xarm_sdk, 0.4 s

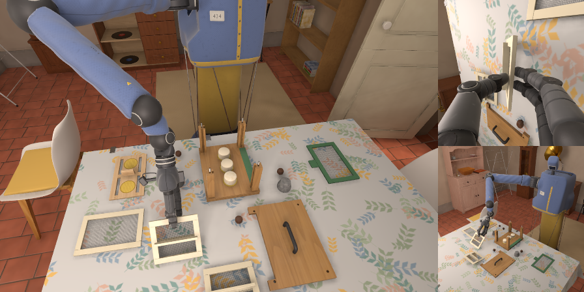R 946 -315 96, 61 0 -79, -79 -1 -61, 6, tips 0 -15 176, 15 14 178, -15 13 178. Base. Camera 1288 -224 785, -67 11 -73, 16 99 0
arm.set_servo_cartesian([945.6, -315.0, 95.6, -142.3, -0.3, -89.4])
arm.set_gripper_position(35)
arm.move_thumb(0.0, -15.3, 176.0)
arm.move_index(15.2, 13.5, 178.0)
arm.move_middle(-15.2, 13.4, 178.0)
base.move(0.0, 0.0, 0.0)

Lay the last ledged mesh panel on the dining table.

arm.set_servo_cartesian([929.3, -314.6, 55.7, -142.3, -0.3, -89.3])
arm.set_gripper_position(212)
arm.move_thumb(0.0, -31.1, 176.0)
arm.move_index(15.2, 29.6, 177.8)
arm.move_middle(-15.2, 29.5, 177.8)
